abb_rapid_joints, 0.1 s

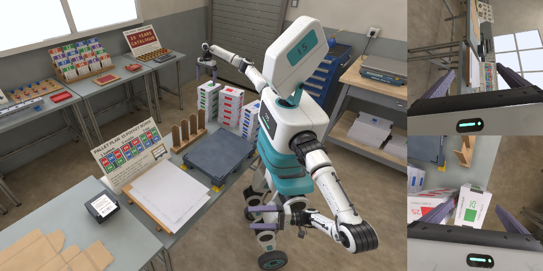R joints 119 82 -101 49 -97 105 -83, 338 -726 332, 3 1 -100, 74 -67 1, 128. L joints -21 82 -77 127 82 78 -136, 257 293 155, 96 -21 -18, 17 -3 98, 128. Torso joints 383. Base. Camera 542 841 1122, -9 -77 -64, -99 12 0
T_ROB_R: MoveAbsJ [118.9,82.3,-101.2,48.7,-97.3,104.6,-82.6], vmax, fine, tool0;
T_ROB_R: g_MoveTo 128.0;
T_ROB_L: MoveAbsJ [-20.6,81.6,-76.8,126.9,82.1,78.3,-136.0], vmax, fine, tool0;
T_ROB_L: g_MoveTo 128.0;
Set_torso [383.5];
Set_base [0.0,0.0,0.0];

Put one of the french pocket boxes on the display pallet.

T_ROB_R: MoveAbsJ [118.5,84.4,-101.0,47.7,-100.0,104.4,-81.2], vmax, fine, tool0;
T_ROB_L: MoveAbsJ [-20.6,81.5,-76.8,126.8,82.1,78.3,-136.0], vmax, fine, tool0;
Set_base [-0.3,0.0,0.0];
